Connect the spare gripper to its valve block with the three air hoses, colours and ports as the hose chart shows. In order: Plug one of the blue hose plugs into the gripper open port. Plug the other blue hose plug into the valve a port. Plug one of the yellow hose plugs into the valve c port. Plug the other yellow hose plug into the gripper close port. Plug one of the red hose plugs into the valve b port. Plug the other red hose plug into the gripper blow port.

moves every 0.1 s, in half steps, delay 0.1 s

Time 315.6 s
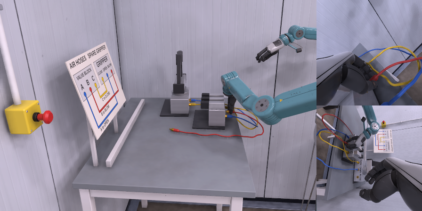C521 R639591650454577545419486442026t515526624i521568626m504567625e750565643 L586644598498600500477500403009t516465624i521441625m505441625e600607508

L492502501
L490500501
L488500500
hold
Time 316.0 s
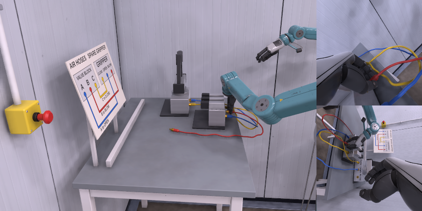C521 R640591650454577545419486442026t515526624i521568626m504567625e750565643 L586644598498600500478500402009t517465624i521441625m505441625e600607508

L488502498
hold
hold
hold
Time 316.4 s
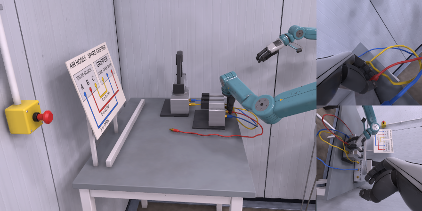C521 R639591650454577545419486442026t515526624i521568626m504567625e750565643 L585644598498600500478500402009t517465624i521441625m505441625e600607508

hold
L494500499t500488496i499509497m500503499
L496500499t500498500i500502500m500501500
L500500498500496500500t500501500i500499500m500499500
L506502497500494498500t500502500i500499500m500498500
